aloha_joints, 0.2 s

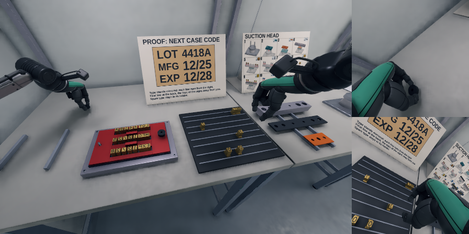R joints 76 81 -46 131 72 -82 48, 467 -272 127, 0 0 -100, 100 0 0, 16, tips 15 25 124, 15 68 126, 7 44 74, -10 40 66, -21 39 60. L joints 85 60 -68 84 60 -65 35, 656 366 30, 0 0 -100, -99 -16 0, 12, tips 15 -26 124, 16 -63 126, 7 -44 64, -10 -41 58, -22 -41 52. Torso joints 180. Base. Camera 181 -4 372, 74 -4 -67, -5 -100 1
[1.485, 1.041, -1.190, 1.463, 1.054, -1.130, 0.607, 0.13, 0.015, -0.026, 0.124, 0.016, -0.063, 0.126, 0.007, -0.044, 0.064, -0.010, -0.041, 0.058, -0.022, -0.041, 0.052, 1.327, 1.419, -0.797, 2.283, 1.260, -1.424, 0.830, 0.17, 0.015, 0.025, 0.124, 0.015, 0.068, 0.126, 0.007, 0.044, 0.074, -0.010, 0.040, 0.066, -0.021, 0.039, 0.060, 0.180, 0.000, 0.000, 0.000]

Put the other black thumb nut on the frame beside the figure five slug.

[1.543, 1.067, -1.172, 1.527, 1.081, -1.217, 0.617, 0.00, 0.016, -0.034, 0.123, 0.016, -0.056, 0.124, 0.007, -0.045, 0.063, -0.011, -0.042, 0.057, -0.021, -0.041, 0.052, 1.329, 1.420, -0.795, 2.284, 1.262, -1.425, 0.829, 0.16, 0.015, 0.025, 0.124, 0.016, 0.068, 0.126, 0.006, 0.043, 0.074, -0.010, 0.040, 0.066, -0.022, 0.039, 0.059, 0.179, 0.000, 0.000, 0.000]
